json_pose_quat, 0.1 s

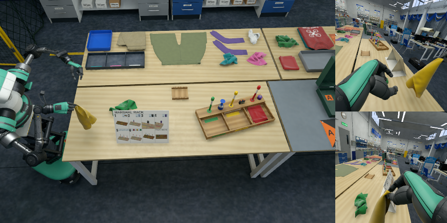R 512 -79 417, 45 46 -77, 89 -20 41, 0, tips 13 39 125, 17 51 125, 6 45 63, -10 43 56, -22 42 50. L 481 207 368, 4 -77 -63, -99 4 -11, 17, tips 15 -25 124, 15 -69 126, 6 -43 74, -10 -41 66, -21 -39 59. Base. Camera 1081 -994 1725, 4 53 -84, 100 -7 0
{"right": {"position": [0.512, -0.079, 0.417], "rotation": [0.019, -0.694, -0.634, -0.341], "gripper": 0.000, "thumb": [0.013, 0.039, 0.125], "index": [0.017, 0.051, 0.125], "middle": [0.006, 0.045, 0.063], "ring": [-0.010, 0.043, 0.056], "little": [-0.022, 0.042, 0.050]}, "left": {"position": [0.481, 0.207, 0.368], "rotation": [0.273, 0.609, -0.668, 0.330], "gripper": 0.017, "thumb": [0.015, -0.025, 0.124], "index": [0.015, -0.069, 0.126], "middle": [0.006, -0.043, 0.074], "ring": [-0.010, -0.041, 0.066], "little": [-0.021, -0.039, 0.059]}, "base": [0.000, 0.000, 0.000]}

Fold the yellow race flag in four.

{"right": {"position": [0.512, -0.080, 0.417], "rotation": [0.019, -0.694, -0.633, -0.341], "thumb": [0.020, 0.078, 0.104], "index": [0.025, 0.013, 0.102], "ring": [-0.011, 0.043, 0.056], "little": [-0.021, 0.041, 0.051]}, "left": {"position": [0.481, 0.206, 0.368], "rotation": [0.272, 0.609, -0.668, 0.329], "thumb": [0.015, -0.024, 0.124], "little": [-0.021, -0.040, 0.059]}, "base": [0.003, 0.013, -0.019]}
